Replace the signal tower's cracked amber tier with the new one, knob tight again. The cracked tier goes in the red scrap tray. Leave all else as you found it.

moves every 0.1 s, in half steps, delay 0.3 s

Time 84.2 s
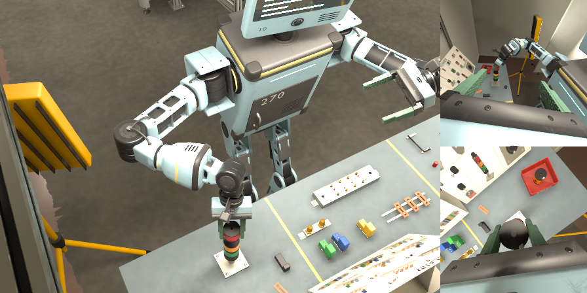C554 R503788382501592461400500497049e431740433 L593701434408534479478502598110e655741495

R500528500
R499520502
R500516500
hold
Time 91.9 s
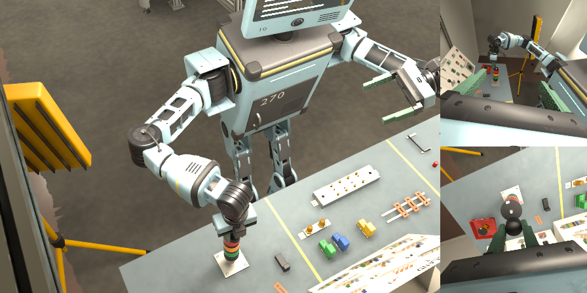C554 R505783379500600500593500537032e443735425 L593701434408534479478502598110e655741495

R492504520
R487510536
R489514528
R495518511502500501500
R499516502
R500512500
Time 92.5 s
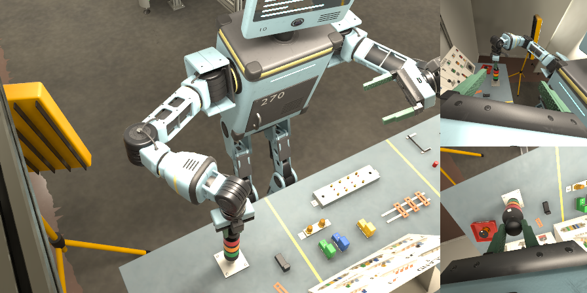C554 R503784384500600499593500537032e440735427 L593701434408534479478502598110e655741495

R500506500
hold
hold
hold
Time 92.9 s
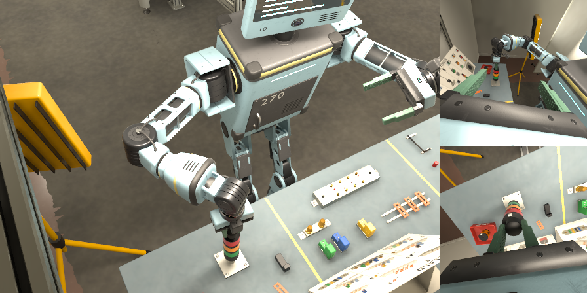C554 R503787385500600500593500537032e439737427 L593701434408534479478502598110e655741495

R500504500500546500500
R500504500500592500500
R500504500500608500500e499492502
R500504500500608500500
R500504500500608500500
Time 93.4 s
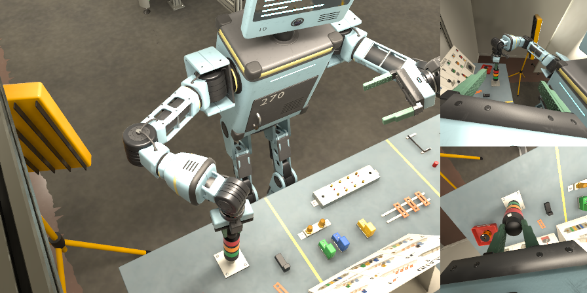C554 R503787385500600500597500524032e439737427 L593701434408534479478502598110e655741495

R502504501500608500500
R502504501500608500500
R502504501500608500500e500496500
R500504500500608500500
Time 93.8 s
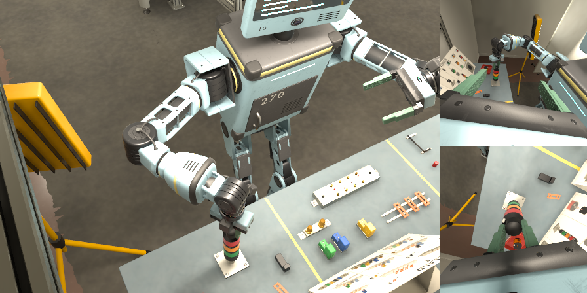C554 R503787385500600500584500445032e439736427 L593701434408534479478502598110e655741495

R500504500500608500500
R500504500500608500500
R500504500502608501500e502496499
R500504500502608501500
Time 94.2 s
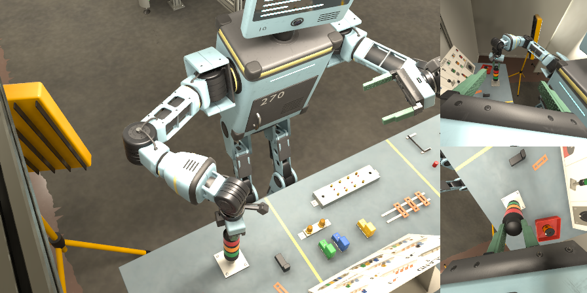C554 R503787384500600500516500401032e439735427 L593701434408534479478502598110e655741495

R500504500500610500500
R500504500500608500500e499492502
R501504498500608500500
R501504498500610500500
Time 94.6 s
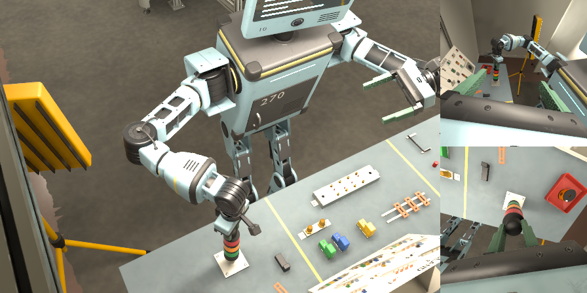C554 R503787384500600500439500421032e439735427 L593701434408534479478502598110e655741495

R500504500500608500500
R500504500500608500500
R500504500500608500500
R500504500500610500500e500496500
